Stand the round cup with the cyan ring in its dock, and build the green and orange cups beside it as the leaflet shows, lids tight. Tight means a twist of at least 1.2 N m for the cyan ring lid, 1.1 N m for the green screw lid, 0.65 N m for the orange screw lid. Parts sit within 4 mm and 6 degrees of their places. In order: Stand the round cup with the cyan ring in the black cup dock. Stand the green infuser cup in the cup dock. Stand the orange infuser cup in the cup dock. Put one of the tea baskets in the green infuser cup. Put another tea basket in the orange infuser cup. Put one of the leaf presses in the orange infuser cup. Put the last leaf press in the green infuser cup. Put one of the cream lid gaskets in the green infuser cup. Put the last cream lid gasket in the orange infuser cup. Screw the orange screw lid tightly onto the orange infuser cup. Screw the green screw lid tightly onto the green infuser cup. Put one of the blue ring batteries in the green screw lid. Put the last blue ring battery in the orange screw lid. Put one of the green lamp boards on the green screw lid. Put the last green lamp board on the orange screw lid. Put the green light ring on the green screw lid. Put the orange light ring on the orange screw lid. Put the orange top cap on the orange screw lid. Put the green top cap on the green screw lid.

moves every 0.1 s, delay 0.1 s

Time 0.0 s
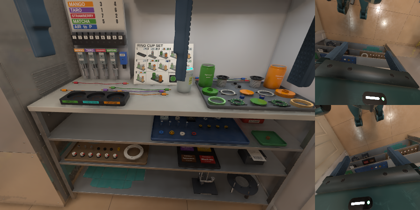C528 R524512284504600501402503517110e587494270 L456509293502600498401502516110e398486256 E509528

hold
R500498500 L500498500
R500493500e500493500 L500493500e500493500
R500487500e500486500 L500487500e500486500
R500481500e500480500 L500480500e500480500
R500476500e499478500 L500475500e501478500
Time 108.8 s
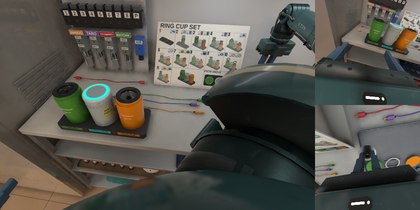C545 R617588388497600499600503493019e602537313 L403589277499516599600501501105e393557149 E452546

R487493455500496500500
R474490450500494501500e522501448
R458490454499492501500e515502454
R447490463499491501500e508501471
R439491475499490500500e503499488
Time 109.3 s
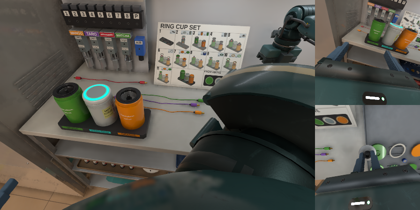C545 R604584367497600500600503502019e611537293 L403589277499516599600501501105e393557150 E452546

R434490484499490500500e499498503
R432491490499490501500e496500516
R432491494499489501500e493501525
R434492497499489501500
R435494498500489501500
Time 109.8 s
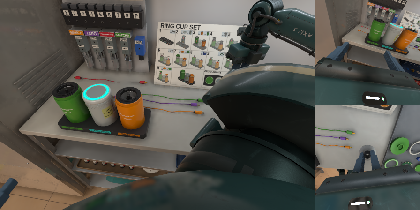C545 R566579361498600498597503523019e609536298 L403589277499516599600501501105e393557150 E452546

R435495497500489500500
R435494497500489500500
R434494497499489500500
R434493496499488501500
R434492495500488501500
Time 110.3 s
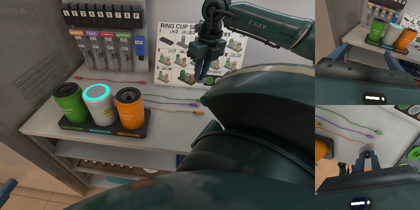C545 R535576359498600497592503540019e600536316 L403589277499516599600501501105e393557150 E452546

R435491494500488501500
R436491494500488500500
R436492494500488500500
R435493493500489500500e444499533 Le500500499
R434493492500489501500
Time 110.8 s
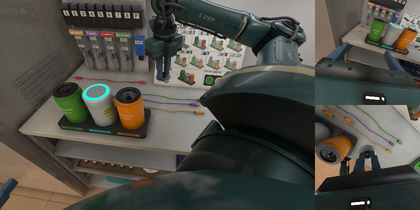C545 R501572356499600496581503559019e577538339 L403589277499516599600501501105e393557150 E452546

R434493492501489501500
R434495490500490501500
R434497490500490500500
R435498490500491500500
R435499491500491501500e439486499
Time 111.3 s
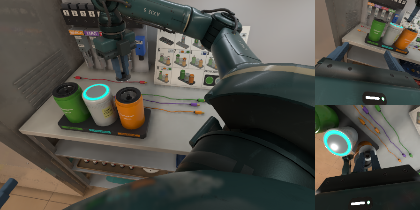C545 R463569350500600496567503574019e537536350 L403589277499516599600501501105e393557150 E452546

R436500492500492501500e441484494
R436502493501493501500
R437506493501494501500
R445510495500495501500
R454510497500497501500
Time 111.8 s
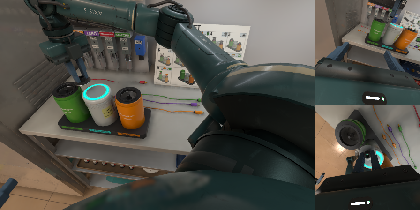C545 R434570346500600496558503581019e511531346 L403589277499516599600501501105e393557150 E452546

R466508499
R477505500
R489503501
hold
hold
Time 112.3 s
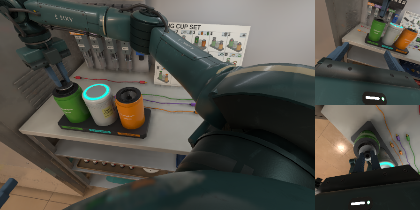C545 R420573346500600496557503582019e496532339 L403589277499516599600501501105e393557150 E452546

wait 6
R501500500
hold
hold
hold
R499506498
